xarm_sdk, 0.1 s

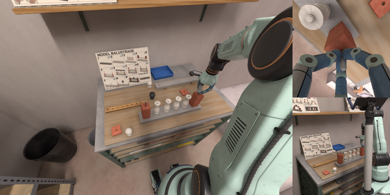R 395 -247 178, 2 -3 -100, 40 -91 3, 3, tips 0 -8 146, 9 5 147, -8 5 147. Base. Head -14 50. Camera 47 191 646, 62 -16 -77, -24 -97 0
arm.set_servo_cartesian([394.9, -247.4, 178.0, 178.1, -0.2, 23.8])
arm.set_gripper_position(18)
arm.move_thumb(0.0, -8.1, 146.3)
arm.move_index(9.2, 5.2, 146.6)
arm.move_middle(-8.5, 4.8, 146.8)
base.move(0.0, 0.0, 0.0)
head.move(-14.0, 49.9)

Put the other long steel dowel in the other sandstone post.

arm.set_servo_cartesian([394.9, -247.4, 178.3, 178.1, -0.2, 23.8])
arm.set_gripper_position(27)
arm.move_thumb(0.0, -10.1, 146.2)
arm.move_index(11.2, 6.2, 146.6)
arm.move_middle(-10.5, 5.8, 146.8)
base.move(0.2, 0.0, 0.0)
head.move(-14.0, 50.0)
